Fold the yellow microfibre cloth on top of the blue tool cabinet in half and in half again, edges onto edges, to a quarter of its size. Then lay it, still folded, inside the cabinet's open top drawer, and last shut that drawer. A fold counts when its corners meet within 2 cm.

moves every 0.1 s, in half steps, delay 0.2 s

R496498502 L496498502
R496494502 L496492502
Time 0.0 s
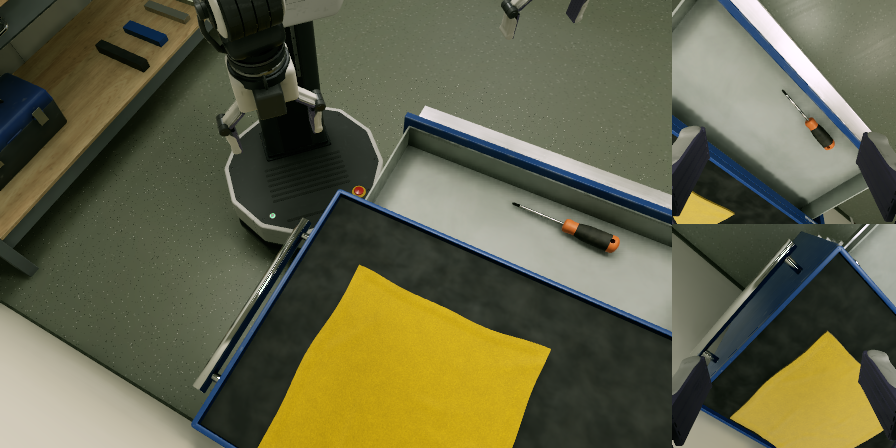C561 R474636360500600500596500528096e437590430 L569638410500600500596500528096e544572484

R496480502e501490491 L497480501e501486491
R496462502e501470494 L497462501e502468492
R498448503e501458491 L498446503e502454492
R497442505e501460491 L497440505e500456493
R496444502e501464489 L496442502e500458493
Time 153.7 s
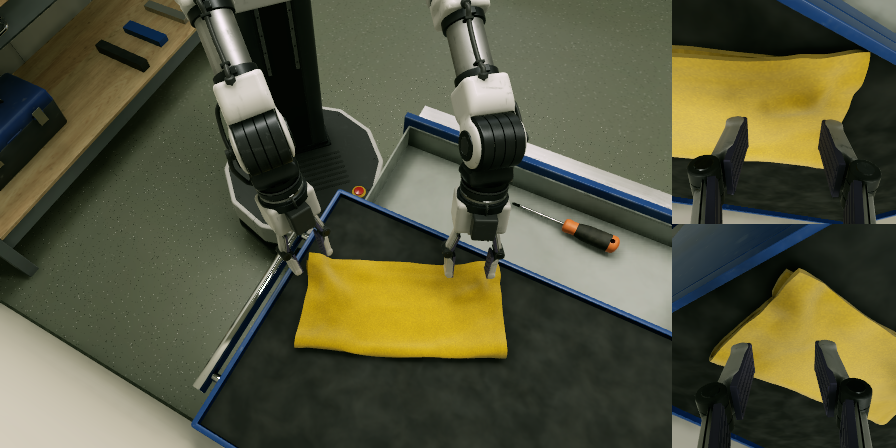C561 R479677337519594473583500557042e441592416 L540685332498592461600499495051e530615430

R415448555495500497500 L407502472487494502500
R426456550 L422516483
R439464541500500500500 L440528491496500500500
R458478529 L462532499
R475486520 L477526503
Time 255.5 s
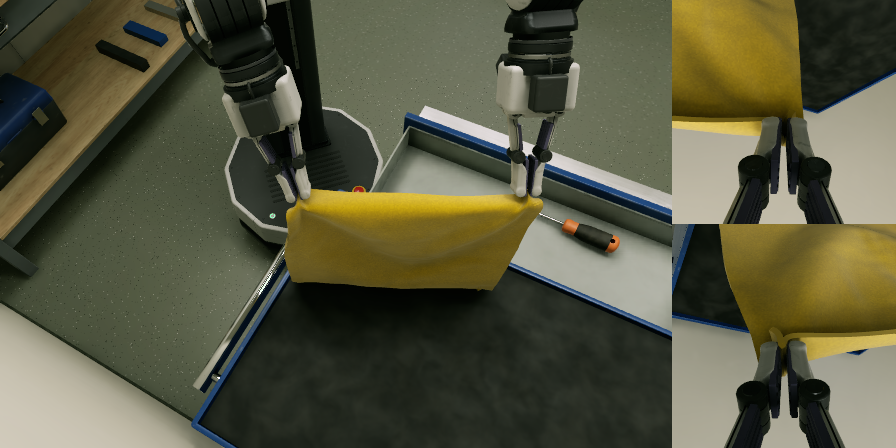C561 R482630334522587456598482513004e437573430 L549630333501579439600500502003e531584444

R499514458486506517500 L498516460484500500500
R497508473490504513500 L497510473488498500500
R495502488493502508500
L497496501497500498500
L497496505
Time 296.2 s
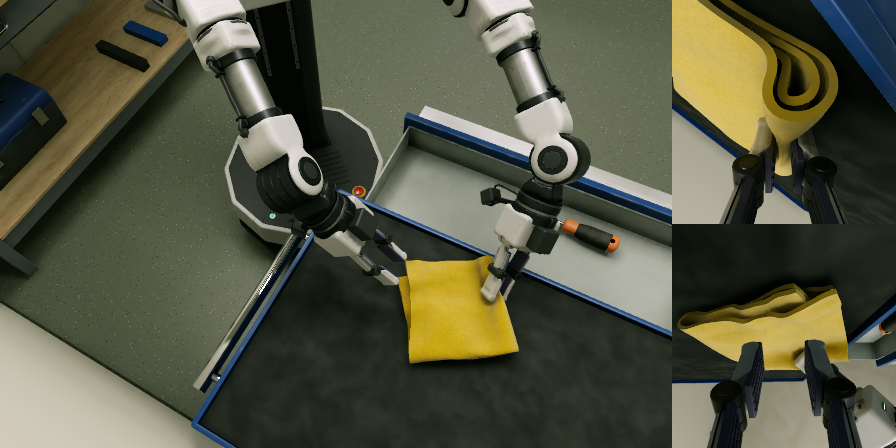C561 R513681331563575479533499595029e444611408 L552692325465572440586550510009e546631431

R524520495
R514516499
hold
R499502506
hold
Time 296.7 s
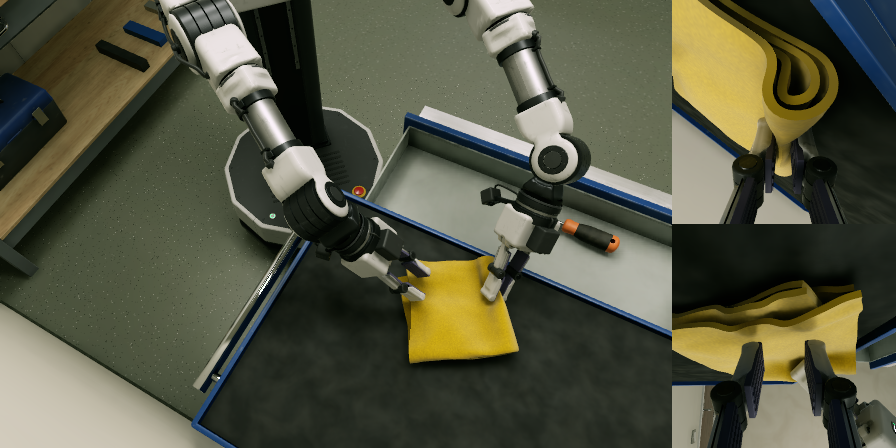C561 R522688328565573481528499596029e446632405 L552692325465572440586550510009e546631431

hold
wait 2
R493498508
R493502508
R493506508
R493510508
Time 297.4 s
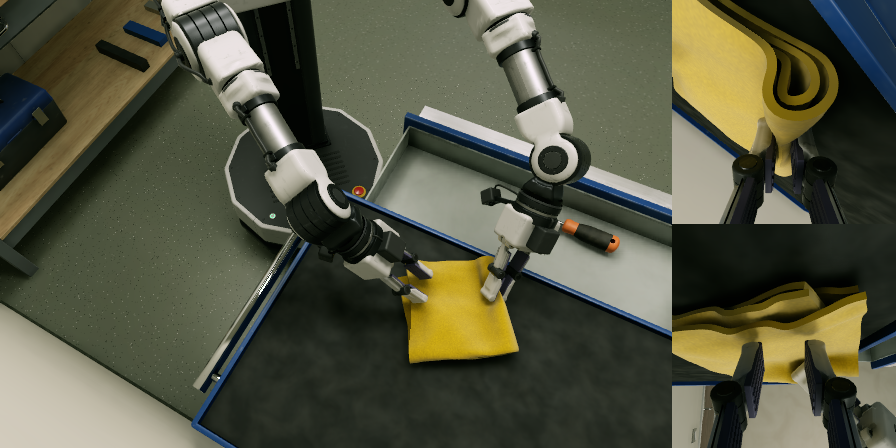C561 R523688327566573481528500596029e446634405 L552692325465572440586550510009e546632431

R493510508
R494510510500500500497
R494510510500500500496
R494510510500500500509
R493510508
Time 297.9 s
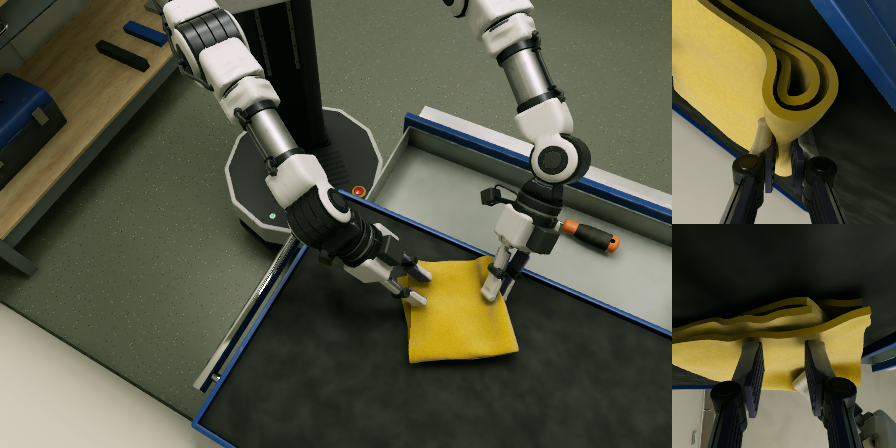C561 R522691327566573481528499596028e446637405 L552692325465572440586550510009e546632431

R493510508
R492512509
R492498509
hold
hold
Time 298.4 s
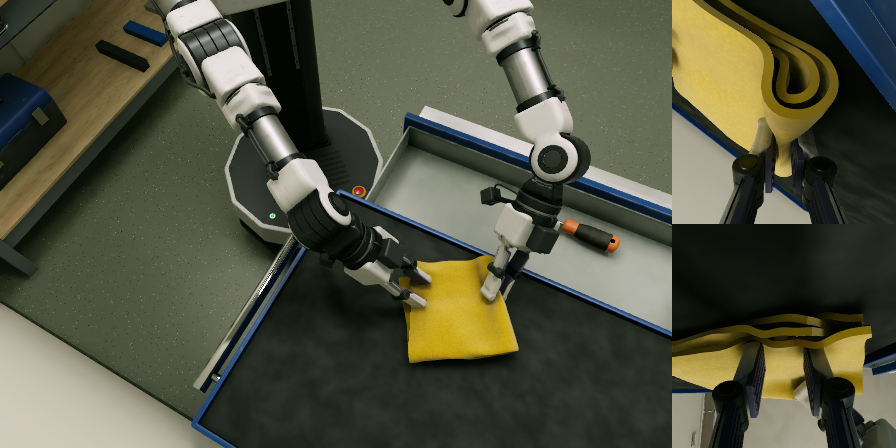C561 R523693327566573481528499596027e446642405 L552692326465572440586550510009e546632431

hold
hold
hold
R494500510500500500490
R494500510500500500490
hold
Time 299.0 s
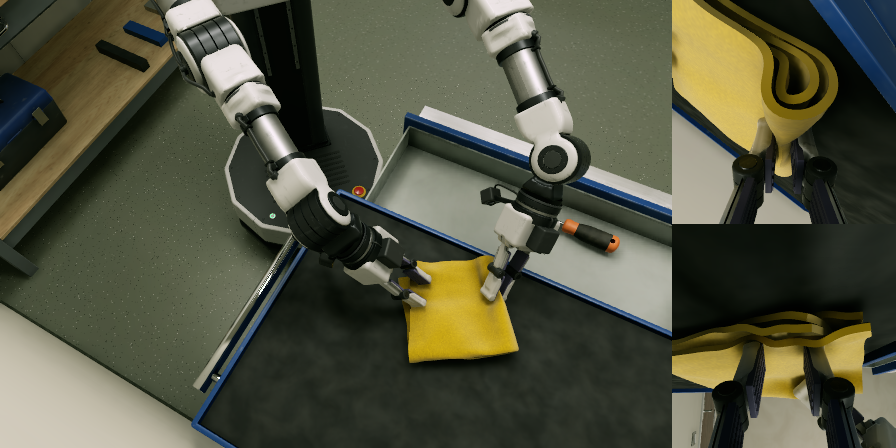C561 R522693327566573481528499596027e446640405 L552692326465572440586550510009e546632431

hold
R494500510500500500494
hold
R494500510500500500494
R494502510500500500494
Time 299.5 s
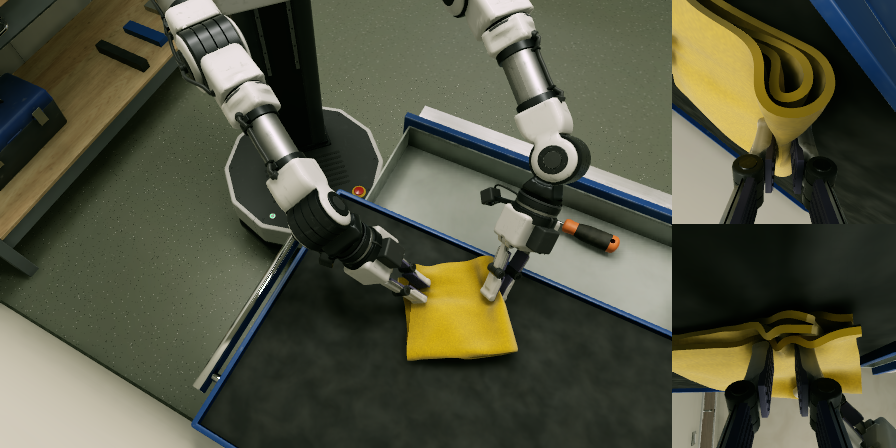C561 R522693327566573481528500596013e446640405 L552692325465572440586550510009e546632431

hold
hold
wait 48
R495494509
R495484509
R497474510
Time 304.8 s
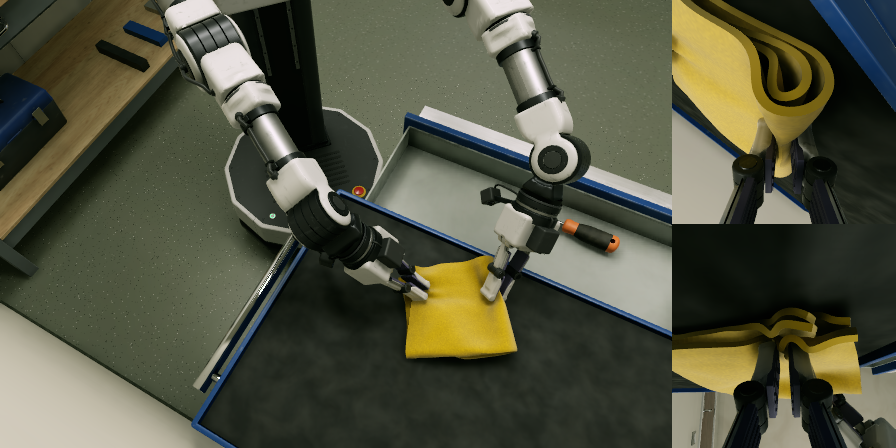C561 R523693327566573481528500596006e446639405 L552692326465572440586550510009e546632431

R499464511
R499462511500500500490
R499462511
R497470510
R495478509
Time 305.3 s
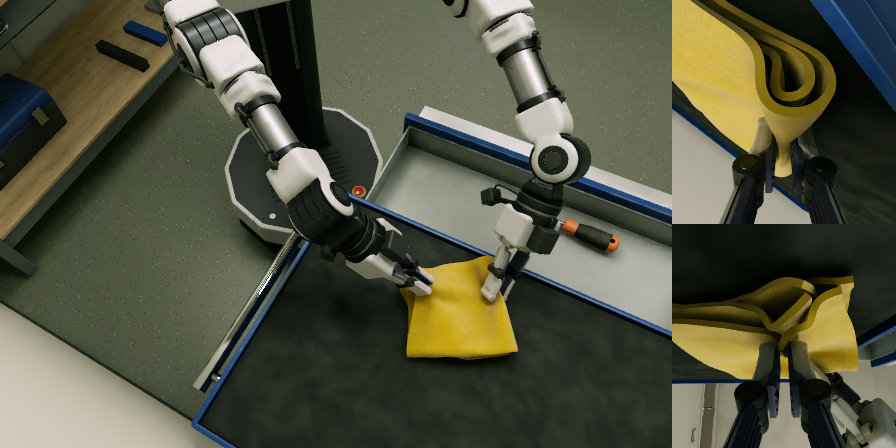C561 R524686327565573481528499596004e446637405 L552692325465572440586550510009e546632431

hold
hold
hold
hold
hold
hold
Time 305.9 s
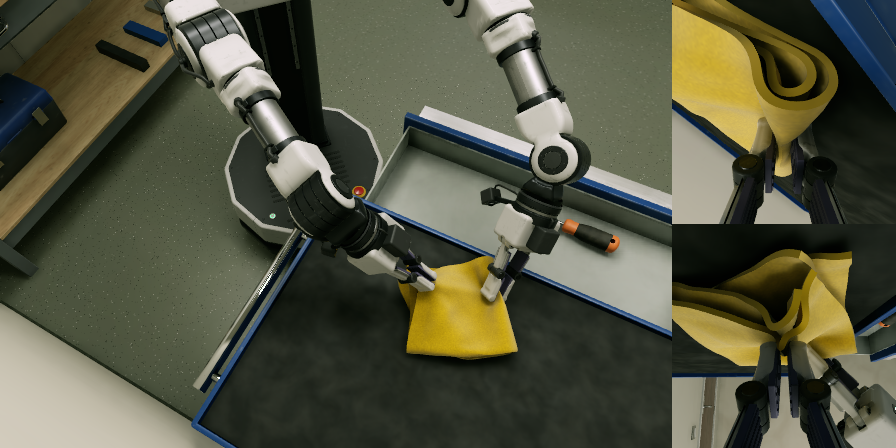C561 R524683327566573481528499596004e447637405 L552692325465572440586550510009e546632431

R493488512 L493484508500500496500
R492480514498502499500 L492470507501502491500
R488468516 L487454506501504487500
R485464519 L486448508502504485500
R486462517 L484442507501504482500
R489462515498502499500 L485442505501504482500
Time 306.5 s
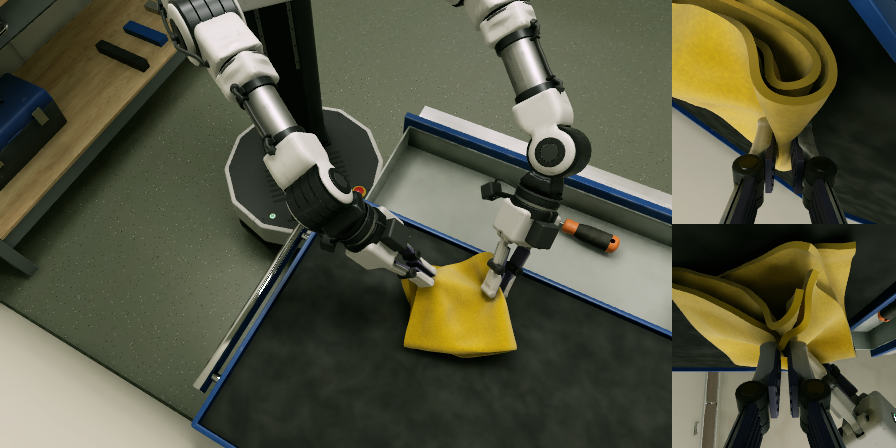C561 R523679328566572480529500596004e447627406 L551686325469574440589544508009e545626432

R490462513 L486442504502504480500
R491460511 L486442504502506480500
R490460510 L486442504502506480500
R489458507 L488444505500506479500
R490456506 L486442504500506479500
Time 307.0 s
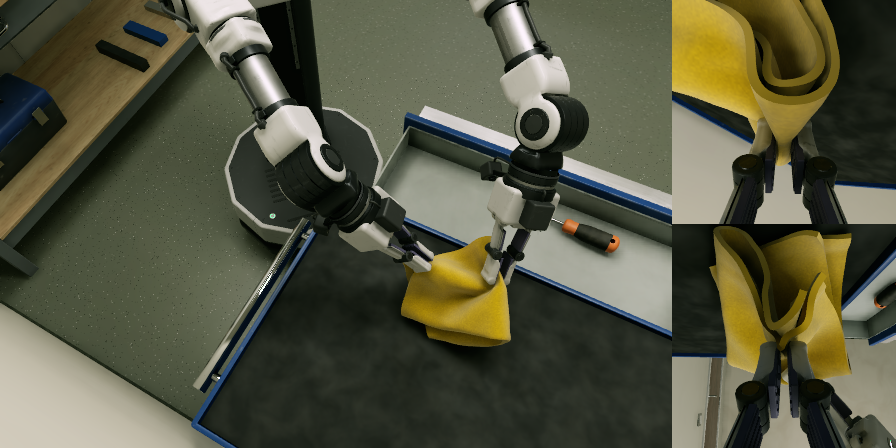C561 R522670330566572479530501595004e447614409 L548672325478579443595530505009e540615432

R491456504 L488442505501508478500
R491456504 L488442505501508478500
R492458502 L488446505500508479500
R494466503 L488456505498504483500
R493476505 L493470505500504488500
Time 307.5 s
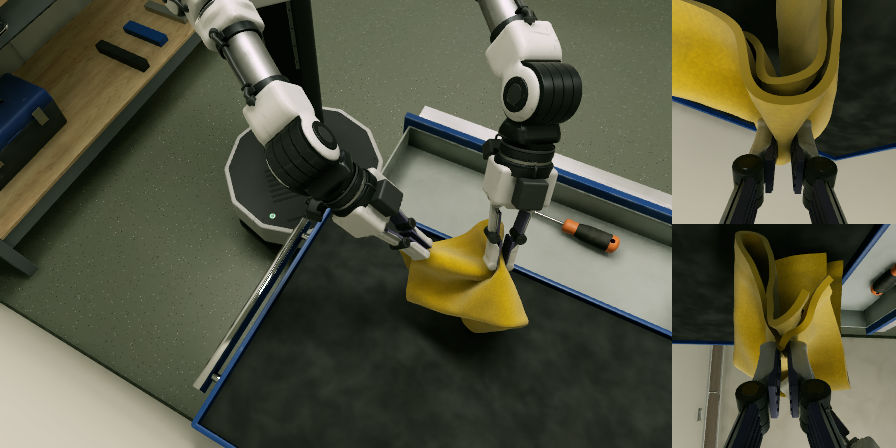C561 R520660330566572479530501595004e445608410 L546659325489582444599512499009e535609433

L494484506500502493500
hold
hold
R497498505
hold
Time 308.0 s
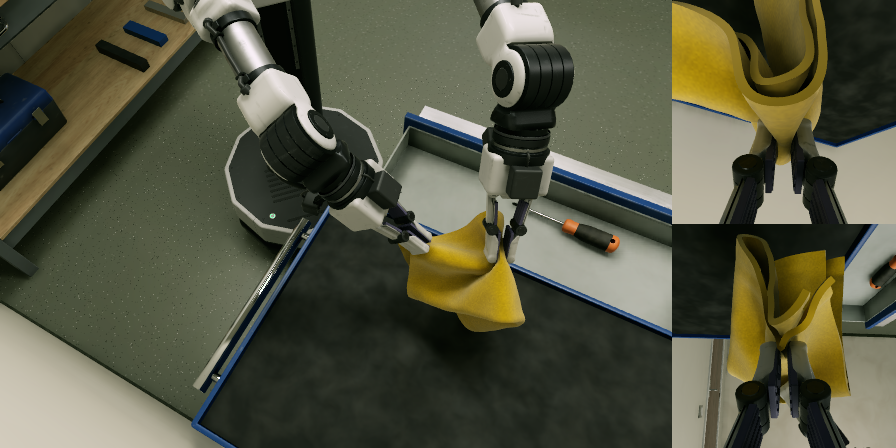C561 R520656330566572479530501595004e445606410 L545653325494583444600505498009e532606433

hold
hold
R493498508 L496498507
L494498506
hold
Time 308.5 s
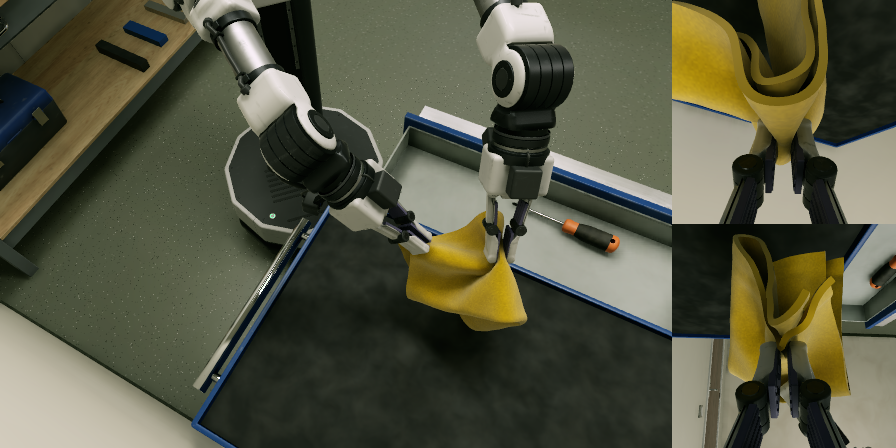C561 R520656330566572479530501595004e445606410 L545653325494583444600505498009e532606433

hold
hold
hold
hold
hold
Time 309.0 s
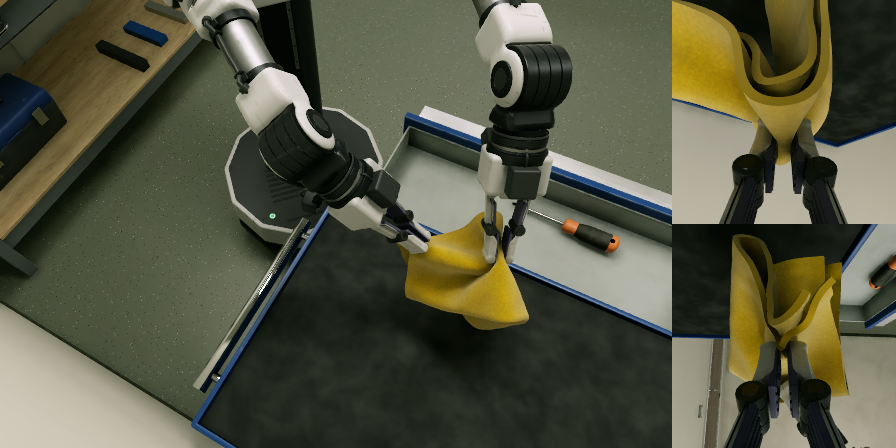C561 R519656330566572479530500595004e445605411 L545653324494583444600505498009e532606433

hold
hold
hold
hold
hold
